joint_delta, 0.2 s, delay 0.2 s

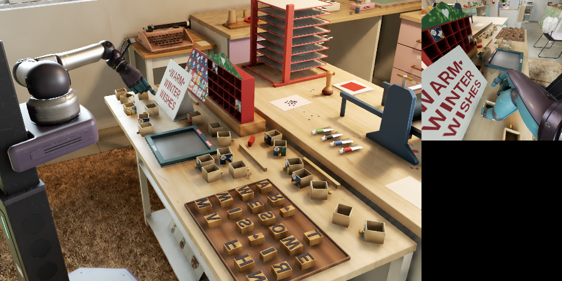R joints -81 102 -93 69 53 81 135, 557 269 116, 57 -15 -81, -27 -96 -1, 39, tips 15 10 124, 15 84 125, 6 44 74, -10 40 66, -21 39 60. Torso joints 756. Base. Camera -339 -1151 788, 57 66 -49, 75 -66 -3

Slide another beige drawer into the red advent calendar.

R491534515474515498546499t500500500i500500500m500500499r500500500l500500500
